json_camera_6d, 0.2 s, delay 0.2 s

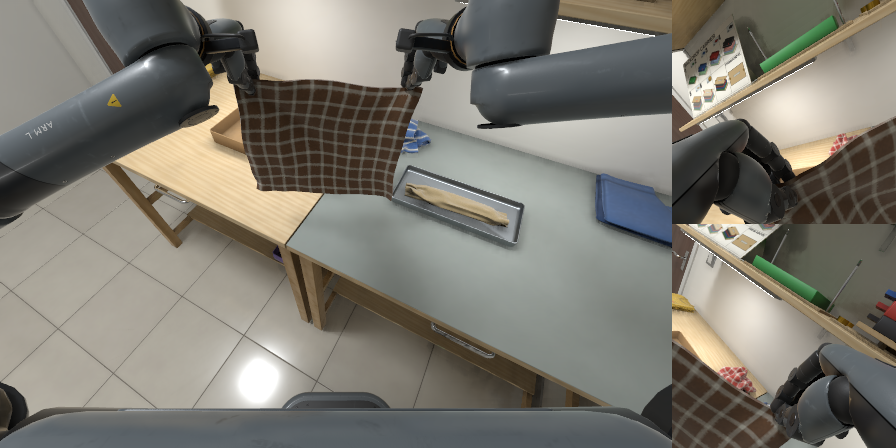R 127 -238 483, -13 30 95, 4 -95 30, 0, tips 16 49 120, 24 54 124, 6 55 124, -14 43 57. L -146 -237 482, 13 29 95, 4 95 -30, 0, tips 17 -40 122, 24 -58 125, 6 -55 124, -14 -43 57. Base. Head 0 54. Camera 629, 0 -58 -81
{"right": {"position": [0.127, -0.238, 0.483], "rotation": [-0.990, -0.077, -0.115, 0.038, -0.952, 0.304], "gripper": 0.000, "thumb": [0.016, 0.049, 0.120], "index": [0.024, 0.054, 0.124], "middle": [0.006, 0.055, 0.124], "ring": [-0.014, 0.043, 0.057]}, "left": {"position": [-0.146, -0.237, 0.482], "rotation": [0.991, -0.076, -0.111, 0.039, 0.953, -0.302], "gripper": 0.000, "thumb": [0.017, -0.040, 0.122], "index": [0.024, -0.058, 0.125], "middle": [0.006, -0.055, 0.124], "ring": [-0.014, -0.043, 0.057]}, "base": [0.000, 0.000, 0.000], "head": [-0.001, 0.948]}

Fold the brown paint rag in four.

{"right": {"position": [0.126, -0.238, 0.483], "rotation": [-0.990, -0.077, -0.114, 0.039, -0.952, 0.303], "gripper": 0.000, "thumb": [0.022, 0.074, 0.105], "index": [0.023, 0.038, 0.116], "middle": [0.006, 0.039, 0.115], "ring": [-0.013, 0.043, 0.056]}, "left": {"position": [-0.147, -0.237, 0.482], "rotation": [0.991, -0.083, -0.107, 0.048, 0.952, -0.301], "gripper": 0.000, "thumb": [0.021, -0.072, 0.105], "index": [0.022, -0.038, 0.116], "middle": [0.006, -0.039, 0.115], "ring": [-0.014, -0.043, 0.057]}, "base": [0.000, 0.000, 0.251], "head": [-0.001, 0.948]}
